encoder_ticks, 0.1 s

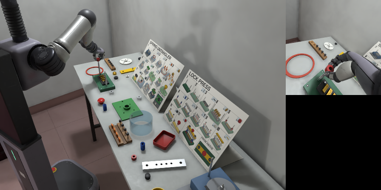R joints 119 -1 37 93 64 35 -43, 560 77 154, 9 30 -95, 97 -26 1, 17, tips 13 24 104, 19 53 106, 5 53 105, -8 36 47. Torso joints 810. Base. Camera -472 -1062 887, 66 49 -57, 59 -81 -2
3403,2038,2465,3110,2775,2447,1555,17,13,24,104,19,53,106,5,53,105,-8,36,47,810,0,0,2048

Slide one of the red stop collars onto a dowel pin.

3390,2035,2462,3107,2756,2450,1570,2,14,36,101,18,44,103,5,48,103,-8,36,47,810,0,0,2048
